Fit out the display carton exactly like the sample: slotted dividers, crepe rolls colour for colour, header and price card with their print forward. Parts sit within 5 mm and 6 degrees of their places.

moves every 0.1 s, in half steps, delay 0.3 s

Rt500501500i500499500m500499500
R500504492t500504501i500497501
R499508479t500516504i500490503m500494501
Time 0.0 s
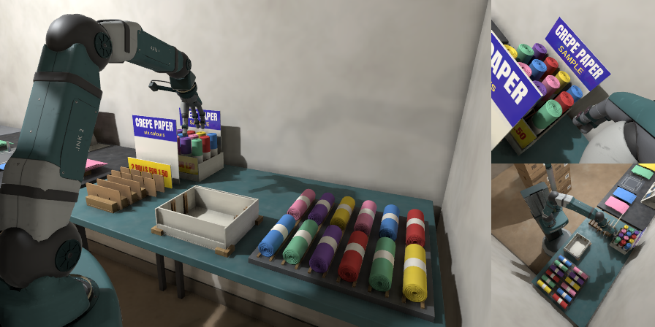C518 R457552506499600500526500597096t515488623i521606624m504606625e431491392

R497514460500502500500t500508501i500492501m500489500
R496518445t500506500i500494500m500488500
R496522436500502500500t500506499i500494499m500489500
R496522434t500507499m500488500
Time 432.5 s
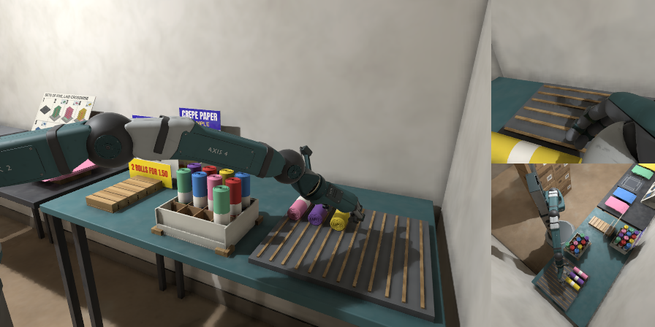C518 R563591432524574563588510454045t515517625i521577625m504577625e442531385

R500512500
R500510500
R500512500
R500510500
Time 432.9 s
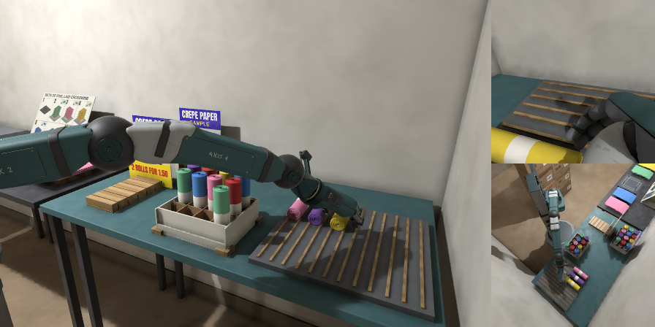C518 R563594432524574563588510454045t515517625i521577625m504577625e442533385

R498512499
R498508499
hold
R500500500
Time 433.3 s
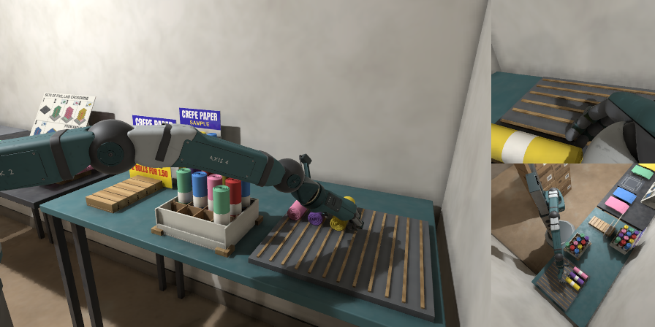C518 R563597432524574563588510454045t515517625i521577625m504577625e442534385

hold
Rt500502500i500499500m500498500
Rt500506500i500495500m500495500
Rm500495500
Rt500505500i500495500m500495500
Rt500500499i500495500m500495500
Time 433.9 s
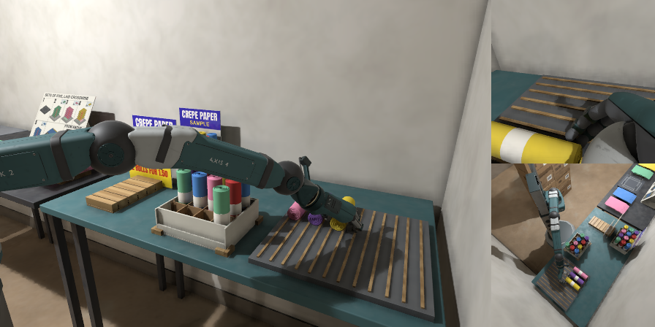C518 R563598432524574563588510454045t515517625i521577625m504577625e442535385

Rt500504499i500498500m500498499
Rt501512498i500495499m500497499
R500500500t501520496i500492498m500496498
Rt501519495i499490497m500494498
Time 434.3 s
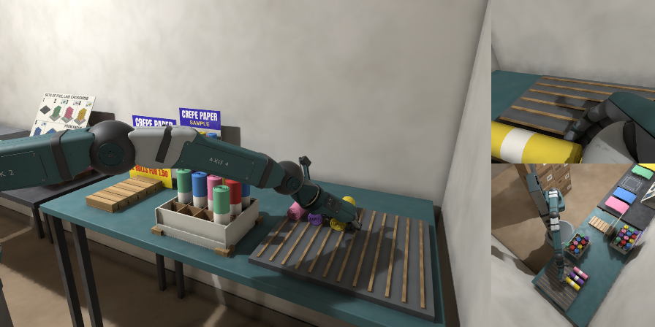C518 R563598432524574563588510454036t515521625i521572625m504572626e442535385

Rt501519495i499489497m500493498
hold
R502500497
hold
hold
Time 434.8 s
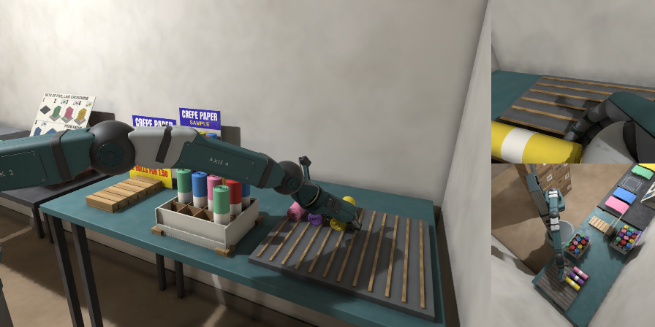C518 R563598432524574563588510454033t515523624i521571625m504571625e442535385

R500498500
R498490499
R498482499
R498476499
R499472502
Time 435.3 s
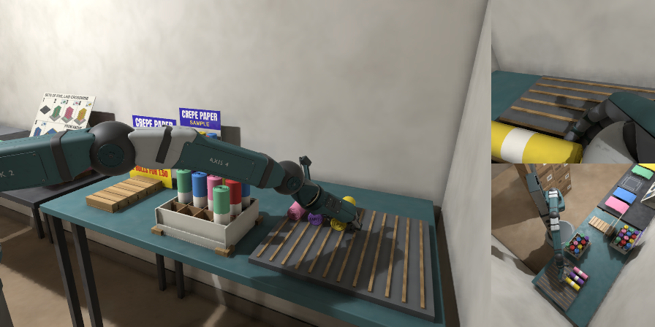C518 R563597432524574563588510454033t515523624i521571625m504571625e442535385

R501470503
R500472500
R501472498
R500478500
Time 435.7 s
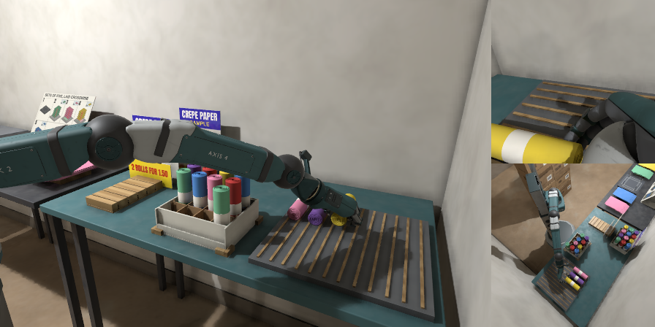C518 R563593432524574563588510454033t515523624i521571625m504571625e442532385

hold
R500498500
hold
hold
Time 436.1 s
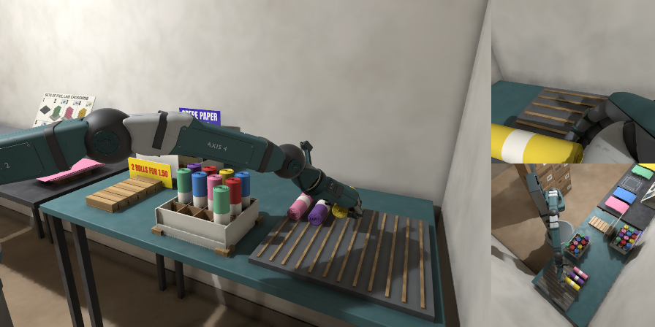C518 R563588432524574563588510454033t515523624i521571625m504571625e441529385

R494494501
R489486502497496498500
R482470502492492497500
R473458504491490496500
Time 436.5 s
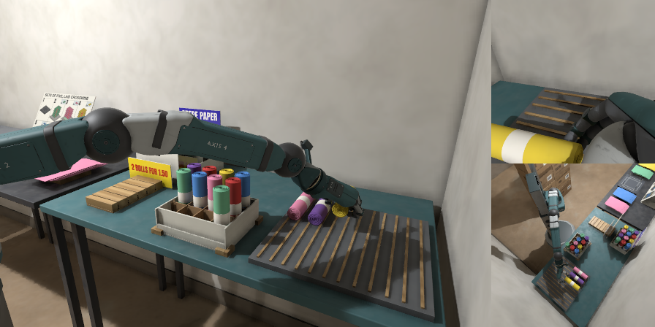C518 R563587432524574563588510454033t515523624i521571625m504571625e441529385

R463444505487486494500
R452434504483482493500
R445422504481480492500
R441418506479478491500
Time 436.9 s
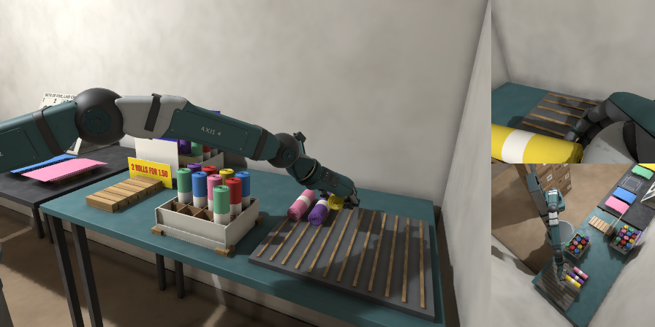C518 R559581432522577560591506459033t515523624i521571625m504571625e439521384

R438416510477476492500
R438422510477476492500
R438428510477476492500
R439436512478474490500
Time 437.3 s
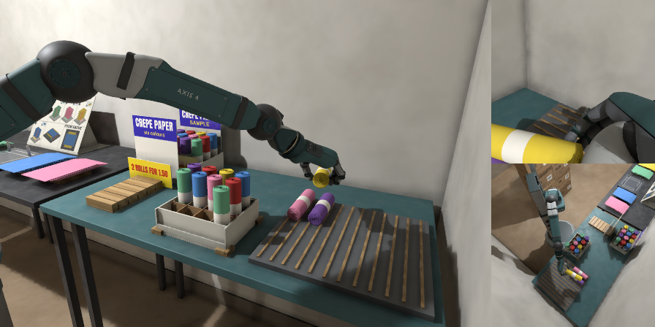C518 R547565433520583552596494473033t515523624i521571625m504571625e430502383

R442444512476474489500
R444452509476474489500
R447456508476474489500
R447458508476474489500
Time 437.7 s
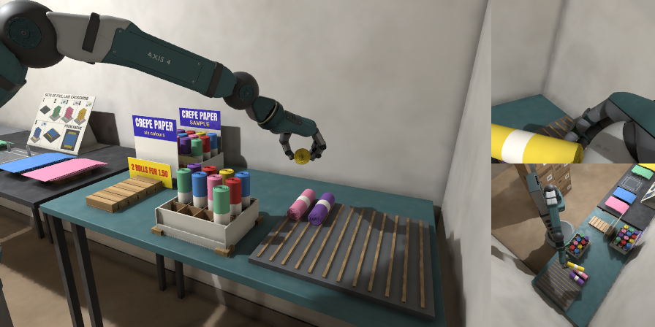C518 R535551434518590541598484492033t515523624i521571625m504571625e419488381

R450462507476474489500
R451466508476476489500
R453470510478476490500
R451472508476476489500
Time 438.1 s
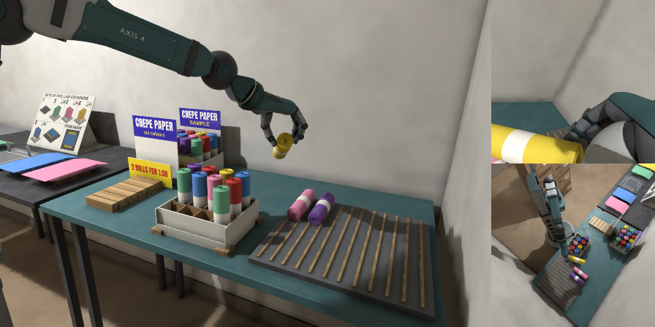C518 R524542435520594528596476514033t515523624i521571625m504571625e409479379

R453476505477474487500
R455478506477474487500
R456482509477474487500
R454484508477476487500
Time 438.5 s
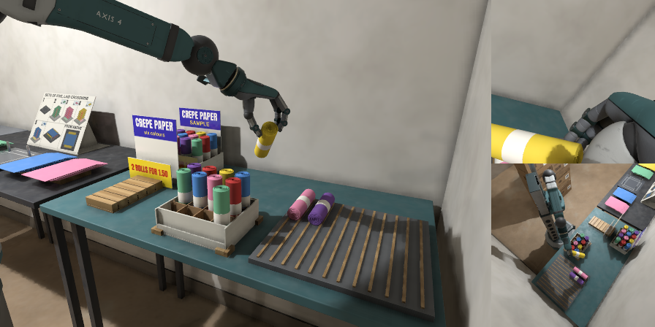C518 R514536435524596516589472535033t515523624i521571625m504571625e400474378

R453484505477476487500
R452484504477474487500
R451486506478474486500
R451488506478476486500t500518496m501492498
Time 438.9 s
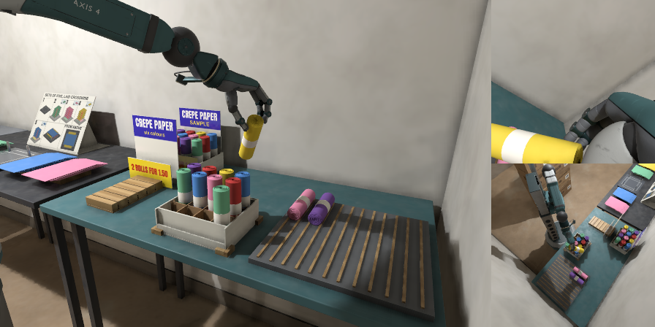C518 R505532436532595505578471556033t515523624i521571625m504571625e392470376

R451488506478476486500
R448488506478474486500
R445490507478474486500
R442490507478474486500
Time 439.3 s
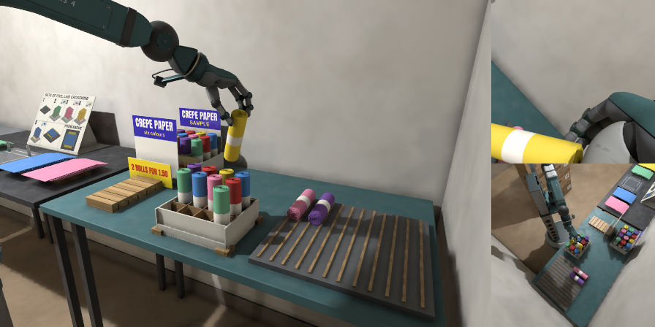C518 R495529437542591496563474573033t515523624i521571625m504571625e384466373

R441490506481474485500
R439490505481474485500
R432492505481474485500
R425494505481474485500
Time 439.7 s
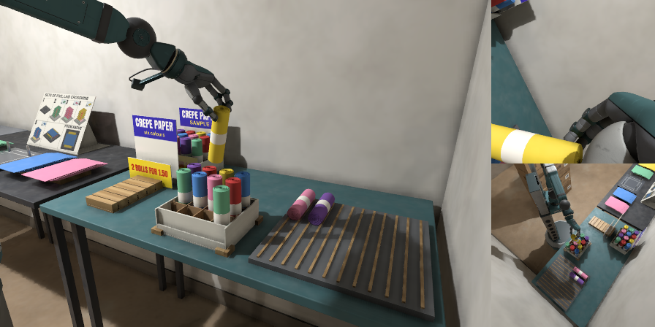C518 R484527437553584491545480587033t514523624i521570625m504571625e376464369

R419498506483472486500
R415502506484472487500
R419508506486474488500
R427510505489478491500
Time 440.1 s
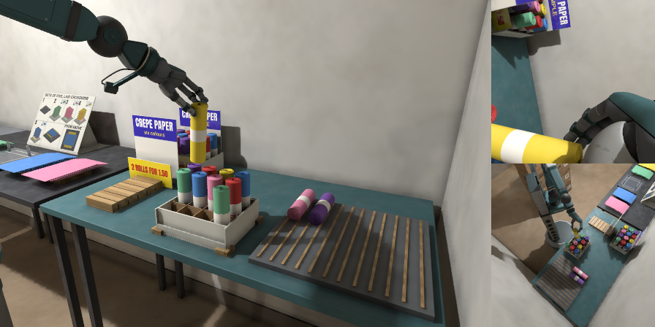C518 R470525438565576492525489596033t514523624i521570625m504571625e365463363

R445514504491482492500
R459522504493486496500
R472532503495492497500
R484542502498496499500t502519496
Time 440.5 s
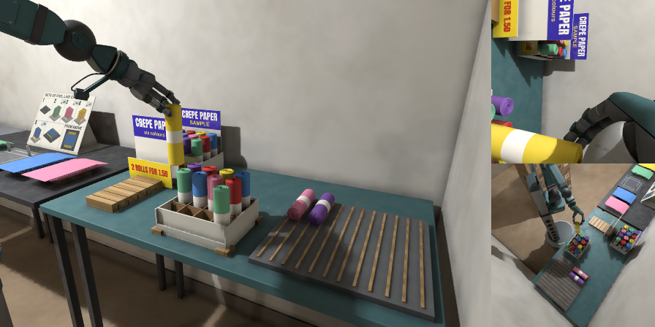C518 R454526439572569497507496600033t514523624i521570625m504571625e356463355

R492556502
R496570502
R497574501
R499572502500498500500
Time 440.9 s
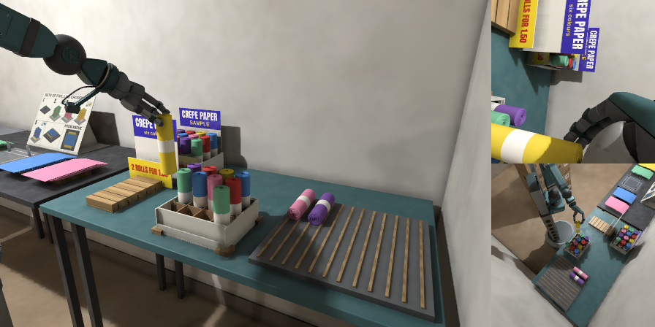C518 R450534439574567499502499600033t514523624i521570625m504571625e354463353

R499558502
R500540500t502517495i500490498m500492497
R500522500500500500500
R500508500
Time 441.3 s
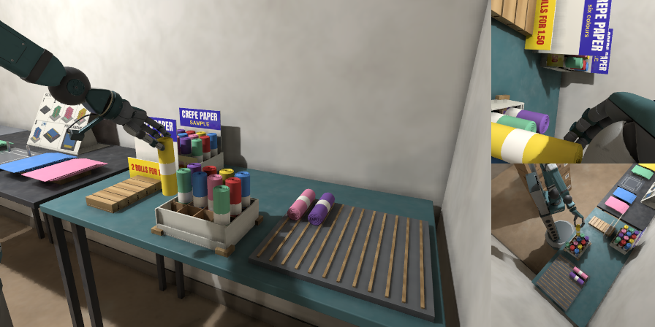C518 R449549440574567500501499600033t515523625i521570625m505571625e360463358

hold
Rt501519496
hold
R500502500
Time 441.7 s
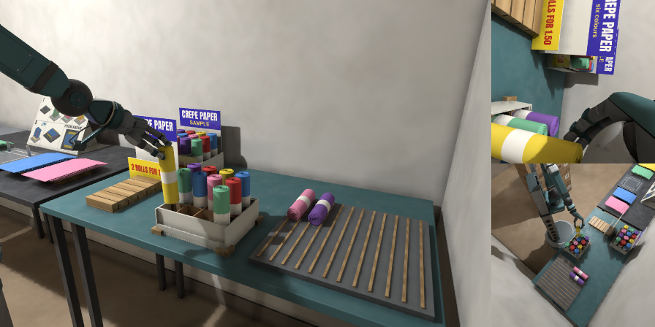C518 R449553440574567500501499600033t515523624i521570625m504571625e363462361

R501506498
R502510497497500501500
R502512497
R501512498
R500512500
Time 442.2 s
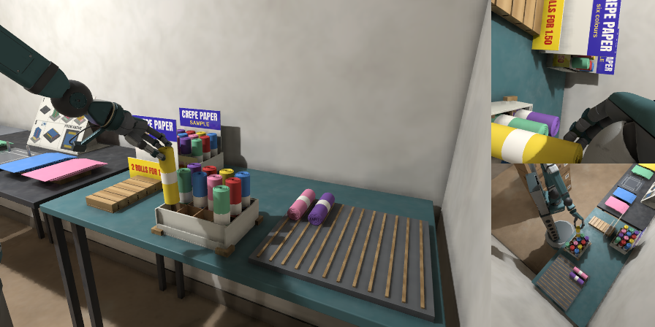C518 R449554439574567499501499600033t515523625i521571625m504571625e363462361

R500512500
R499510502
R500510500
R498512499
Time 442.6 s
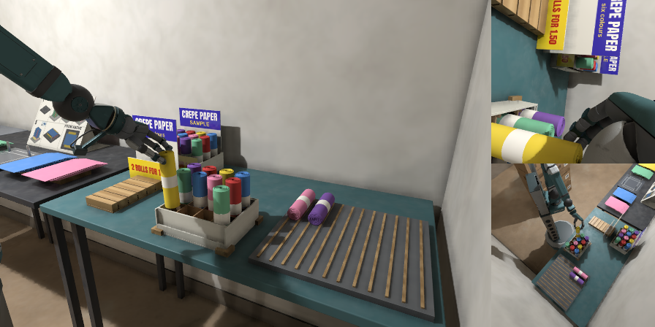C518 R450556439574567499501500600033t515523625i521571625m504571625e364463362

R498514499
R499512502
R500512500
R500512500
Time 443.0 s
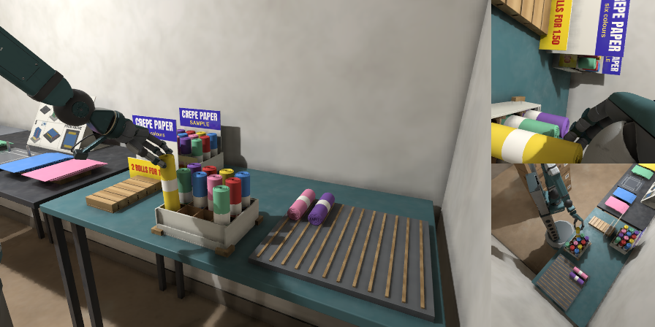C518 R449559439574567499501500600033t515523625i521571625m504571625e365463364

R500512500
R500510500
R500512500
R500512500
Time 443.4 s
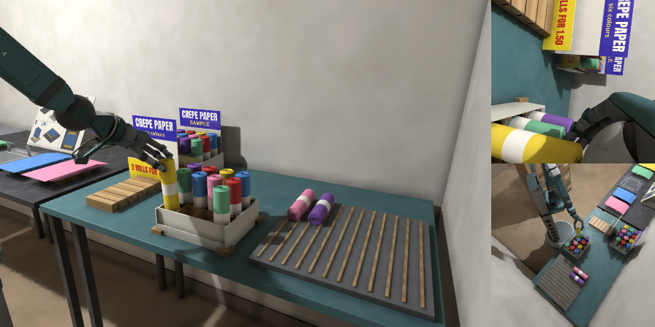C518 R449561439574567499501500600033t515523625i521571625m504571625e367463365

R500512500
R500510500
R500510500t500518496
R500512500
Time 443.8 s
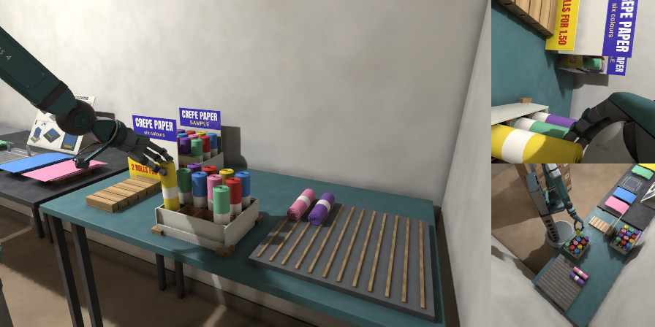C518 R450564439574567499501500600033t515523625i521571625m504571625e369463367

R500512500
R500510500
R500510500
R500512500
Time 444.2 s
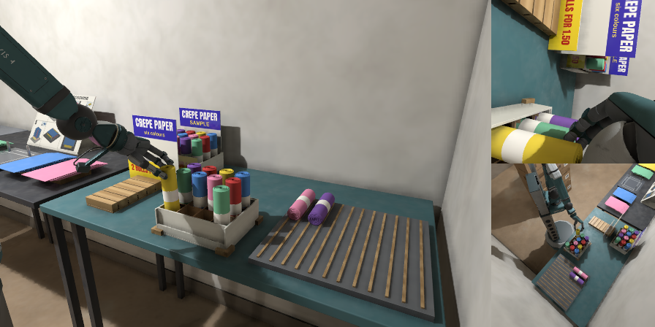C518 R450566439574567499501500600033t515523625i521570625m504571625e370463368

R500512500
R500508500
hold
hold
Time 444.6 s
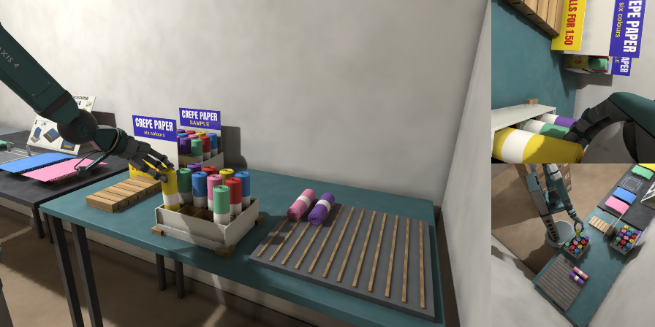C518 R450569439574567499501500600033t515523625i521570625m504571625e372464370

Rt501516496i500491498m500494498
R502502501t500513497i500493499m500495499
R503508502t500510498i500495499m500496499
R503510502t500508498i499496499
R500510500t500507499m500496499
R498510499t500506499i500497500
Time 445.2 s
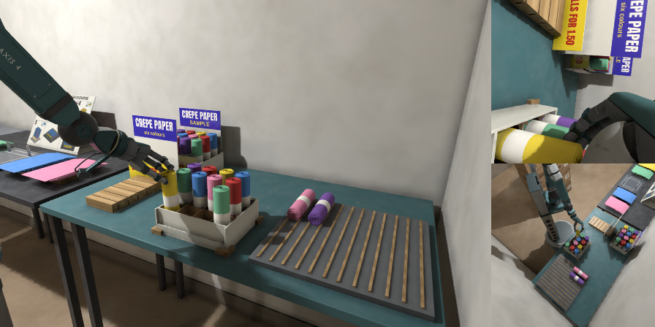C518 R450570439574567499501500600033t515523625i522570625m504571625e373464371

R498510499
Rt500506499i500498500m500497499
hold
R500500500t501505499
